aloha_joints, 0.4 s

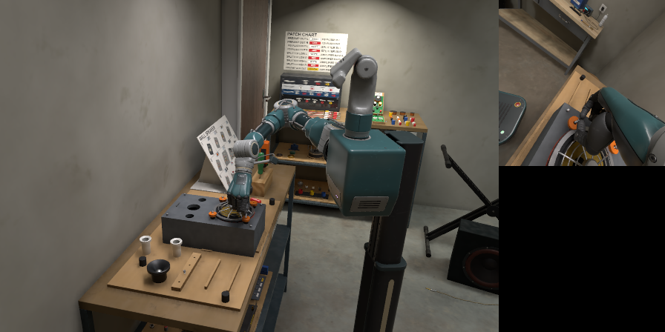R joints 102 74 -114 132 98 -45 -20, 363 -133 162, -5 -1 -100, 31 95 -3, 0, tips 17 35 107, 19 54 108, 6 43 71, -10 41 62, -21 39 57. Torso joints 761. Base. Camera 469 1100 836, -9 -92 -37, -100 8 2
[1.777, 1.290, -1.988, 2.304, 1.717, -0.791, -0.355, 0.00, 0.017, 0.035, 0.107, 0.019, 0.054, 0.108, 0.006, 0.043, 0.071, -0.010, 0.041, 0.062, -0.021, 0.039, 0.057, 0.761, 0.000, 0.000, 0.000]

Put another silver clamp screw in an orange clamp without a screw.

[1.768, 1.292, -1.993, 2.305, 1.702, -0.781, -0.346, 0.00, 0.017, 0.037, 0.106, 0.019, 0.052, 0.108, 0.006, 0.043, 0.071, -0.010, 0.041, 0.062, -0.021, 0.039, 0.058, 0.761, 0.000, 0.000, 0.000]
